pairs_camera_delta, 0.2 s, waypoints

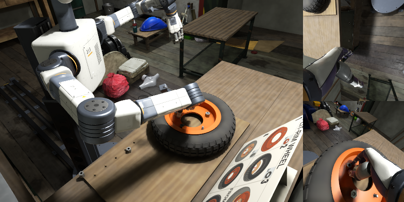R 121 50 920, -17 70 69, 33 -62 71, 10, tips 15 29 124, 15 63 125, 7 44 63, -10 42 56, -22 41 51. L 128 -403 1264, 19 9 98, -21 -97 13, 96, tips 15 12 123, 21 -105 124, 4 -106 125, -13 -107 121, -28 -104 103. Base. Camera 700, -7 -78 -62

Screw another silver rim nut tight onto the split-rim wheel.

R: position x=-3 y=-7 z=+10 rotation rx=-0.1 ry=+0.1 rz=+0.1 grip=-1 thumb thumb_x=+0 thumb_y=+0 thumb_z=+0 index index_x=-1 index_y=+2 index_z=+0 middle middle_x=+0 middle_y=-1 middle_z=+6 ring ring_x=+0 ring_y=-1 ring_z=+6 little little_x=+0 little_y=-2 little_z=+5 | L: position x=+0 y=+0 z=+0 thumb thumb_x=+0 thumb_y=+0 thumb_z=+0 index index_x=+0 index_y=+0 index_z=+0 middle middle_x=+0 middle_y=+1 middle_z=+0 ring ring_x=+0 ring_y=+0 ring_z=+0 little little_x=+0 little_y=+0 little_z=+0 | base forward=+0 left=+0 turn_left=+0.0
